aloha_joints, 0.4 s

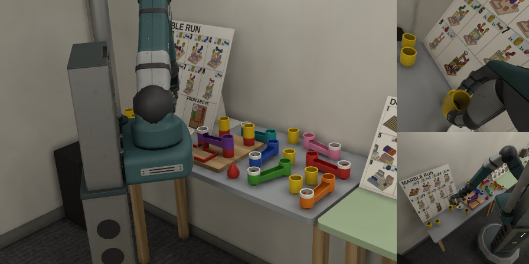R joints -80 36 113 -9 17, 139 567 130, -16 10 -98, 41 91 2, 35, tips 15 21 124, 21 71 125, 4 72 125. Torso joints 605. Base. Camera -5 -1347 855, 12 91 -40, 99 -16 -6
[-1.389, 0.626, 1.975, -0.152, 0.297, 0.36, 0.015, 0.021, 0.124, 0.021, 0.071, 0.125, 0.004, 0.072, 0.125, 0.605, 0.000, 0.000, 0.000]

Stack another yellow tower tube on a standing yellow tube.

[-1.213, 0.535, 2.046, -0.126, 0.293, 0.21, 0.016, 0.034, 0.122, 0.021, 0.062, 0.123, 0.004, 0.069, 0.124, 0.605, 0.000, 0.000, 0.000]
